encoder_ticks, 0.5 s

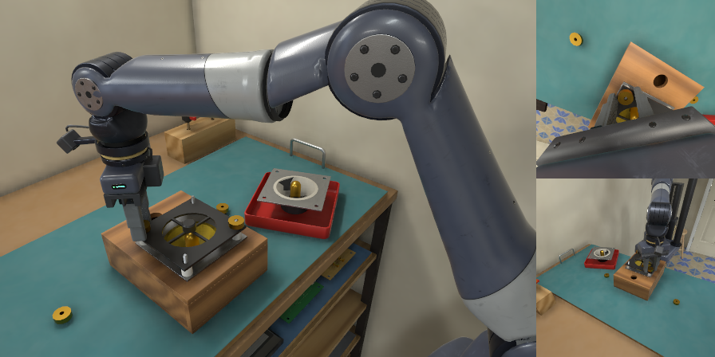R joints -25 42 55 0 84 153, 557 236 123, -1 0 -100, 79 -61 -1, 32. Torso joints 430. Camera 67 421 511, 62 -58 -53, -68 -73 0
1760,2524,2674,2049,3000,3786,32,430

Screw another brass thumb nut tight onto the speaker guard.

1760,2522,2677,2049,2997,3097,32,430
